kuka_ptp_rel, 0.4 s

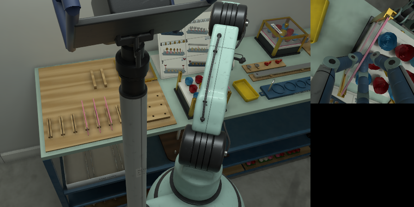R joints 34 40 83 -7 62 -120, 398 -339 131, -26 -4 -96, 0 100 -5, 0, tips 0 -8 146, 5 6 145, -5 5 146. Torso joints 272. Base. Camera -389 317 1030, 60 -26 -75, -32 -94 7

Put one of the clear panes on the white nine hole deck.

PTP_REL {A1 0.06, A2 0.63, A3 0.50, A4 0.45, A5 -1.30, A6 -0.20}
GRIP(14.2)
